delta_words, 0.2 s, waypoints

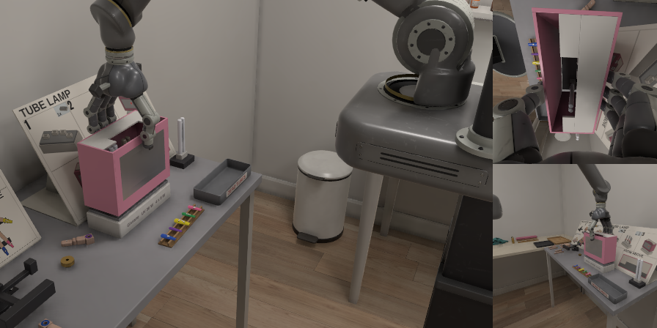R -256 554 1134, 0 100 0, -89 0 45, 90, tips 0 -59 176, 30 54 178, 0 54 178, -30 55 178. Camera 765, 2 48 88, 100 -4 0

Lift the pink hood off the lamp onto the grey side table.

R up 7 tipaway 0 close 15t500524498i500485499m500485499r500485499
